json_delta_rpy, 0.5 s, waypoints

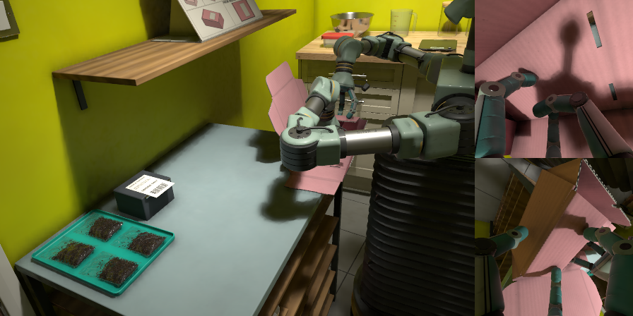R 398 -86 888, -3 51 -86, -6 86 51, 88, tips 0 -50 147, 44 30 145, -43 30 146. L 396 56 813, 3 -25 -97, -6 97 -25, 49, tips 0 -21 116, 31 -19 145, -34 -21 147. Base. Camera 87 1147 1413, 45 -75 -48, -88 -47 -8

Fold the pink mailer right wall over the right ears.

{"right": {"position": {"x": 0.4, "y": -2.7, "z": -1.0}, "rotation": {"roll": 3.6, "pitch": 0.9, "yaw": -0.3}, "grip": 0.49, "thumb": {"thumb_x": 0.0, "thumb_y": 0.3, "thumb_z": -0.2}, "index": {"index_x": -2.0, "index_y": -16.4, "index_z": 2.8}, "middle": {"middle_x": 0.2, "middle_y": -16.4, "middle_z": 1.3}}, "left": {"position": {"x": -0.2, "y": 1.2, "z": -9.3}, "rotation": {"roll": 0.9, "pitch": 0.8, "yaw": 0.0}, "thumb": {"thumb_x": 0.0, "thumb_y": 0.0, "thumb_z": 0.3}, "index": {"index_x": 0.3, "index_y": 0.5, "index_z": 1.0}, "middle": {"middle_x": -0.4, "middle_y": 1.4, "middle_z": 0.9}}, "base": {"forward": 0.2, "left": 0.1, "turn_left": 0.0}}
